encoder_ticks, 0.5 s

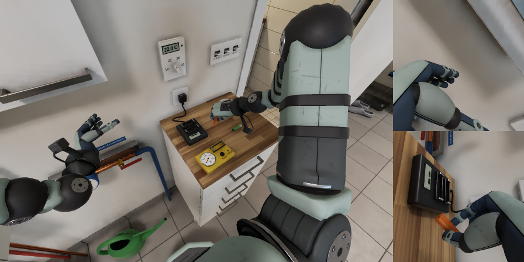R joints 143 22 -42 114 -57 2 -86, 481 -372 84, 39 -15 -91, 65 74 16, 3, tips 13 29 104, 14 51 105, 6 38 53, -9 35 48. L joints 138 19 36 131 0 63 68, 525 3 242, 52 -85 7, -83 -49 26, 81, tips 13 10 103, 18 -89 104, 3 -89 105, -11 -90 102. Torso joints 704. Camera 119 -43 564, 55 -35 -76, -54 -84 0
3674,2293,1565,3350,1397,2071,1066,3,13,29,104,14,51,105,6,38,53,-9,35,48,3617,2263,2453,3533,2043,2766,2823,81,13,10,103,18,-89,104,3,-89,105,-11,-90,102,704

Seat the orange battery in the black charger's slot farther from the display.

3653,2136,1758,3326,1676,2203,1683,0,14,40,101,15,40,101,6,38,53,-9,36,47,3617,2263,2453,3535,2042,2767,2823,81,13,10,103,18,-89,104,3,-89,105,-11,-90,102,704
